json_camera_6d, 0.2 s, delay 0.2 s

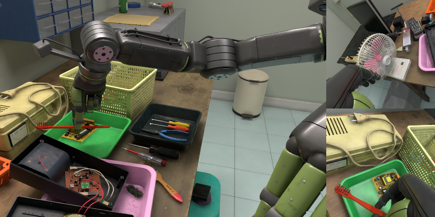R -205 38 652, -14 97 17, -38 -22 90, 1, tips 15 34 124, 16 56 126, 6 45 63, -10 42 56, -22 42 51. L 127 94 244, -4 88 47, 85 -22 48, 96, tips 15 12 123, 21 -106 124, 4 -106 125, -13 -107 122, -28 -104 102. Camera 437, 4 -88 -47
{"right": {"position": [-0.205, 0.038, 0.652], "rotation": [-0.912, -0.064, -0.405, -0.383, -0.217, 0.898], "gripper": 0.001, "thumb": [0.015, 0.034, 0.124], "index": [0.016, 0.056, 0.126], "middle": [0.006, 0.045, 0.063], "ring": [-0.010, 0.042, 0.056], "little": [-0.022, 0.042, 0.051]}, "left": {"position": [0.127, 0.094, 0.244], "rotation": [-0.526, -0.418, 0.740, 0.850, -0.223, 0.478], "gripper": 0.096, "thumb": [0.015, 0.012, 0.123], "index": [0.021, -0.106, 0.124], "middle": [0.004, -0.106, 0.125], "ring": [-0.013, -0.107, 0.122], "little": [-0.028, -0.104, 0.102]}}

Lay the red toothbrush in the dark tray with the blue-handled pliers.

{"right": {"position": [-0.160, 0.035, 0.664], "rotation": [-0.891, -0.007, -0.454, -0.437, -0.260, 0.861], "gripper": 0.000, "thumb": [0.017, 0.046, 0.121], "index": [0.018, 0.044, 0.122], "middle": [0.006, 0.045, 0.063], "ring": [-0.010, 0.042, 0.056], "little": [-0.021, 0.042, 0.050]}, "left": {"position": [0.127, 0.094, 0.244], "rotation": [-0.526, -0.419, 0.740, 0.850, -0.221, 0.479], "gripper": 0.096, "thumb": [0.015, 0.012, 0.123], "index": [0.021, -0.106, 0.124], "middle": [0.004, -0.106, 0.125], "ring": [-0.013, -0.107, 0.122], "little": [-0.028, -0.104, 0.102]}}
